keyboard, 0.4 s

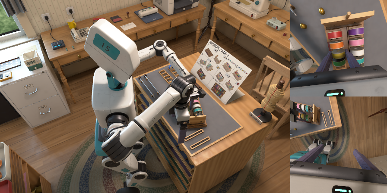R 98 796 515, 0 100 0, 11 0 -99, 128. L 210 1139 890, 0 100 0, 100 0 7, 55. Base. Camera 1212, -4 75 66, 100 6 0

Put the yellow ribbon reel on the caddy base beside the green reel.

L> f1 z12
